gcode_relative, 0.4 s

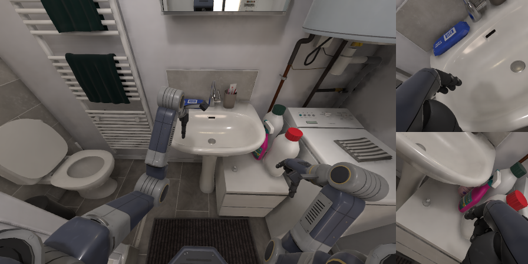R 383 -328 354, 0 0 -100, 100 0 0, 72, tips 15 -12 123, 16 105 124, 6 43 74, -10 40 66, -21 39 60. L 587 78 436, 0 0 -100, -100 0 0, 96, tips 15 12 123, 21 -106 124, 4 -106 125, -13 -107 122, -28 -104 102. Camera 117 2 840, 74 2 -68, 3 -100 0

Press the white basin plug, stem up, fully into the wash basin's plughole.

T1 G91 G1 X0.0 Y-0.1 Z-24.2 A0.0 B0.0 C0.0 S71.6
T2 G91 G1 X0.1 Y0.4 Z-23.2
